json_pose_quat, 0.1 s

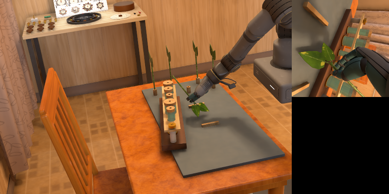R 465 -6 88, 46 -58 -68, 73 68 -8, 2, tips 13 31 104, 18 46 105, 4 46 105. Base. Camera 752 1483 845, -6 -90 -43, -99 12 -11
{"arm": {"position": [0.465, -0.006, 0.088], "rotation": [0.351, 0.351, 0.846, -0.195], "gripper": 0.002, "thumb": [0.013, 0.031, 0.104], "index": [0.018, 0.046, 0.105], "middle": [0.004, 0.046, 0.105]}, "base": [0.000, 0.000, 0.000]}

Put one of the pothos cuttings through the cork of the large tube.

{"arm": {"position": [0.464, -0.004, 0.093], "rotation": [0.350, 0.351, 0.846, -0.195], "gripper": 0.000, "thumb": [0.013, 0.034, 0.104], "index": [0.018, 0.045, 0.105], "middle": [0.004, 0.045, 0.104]}}
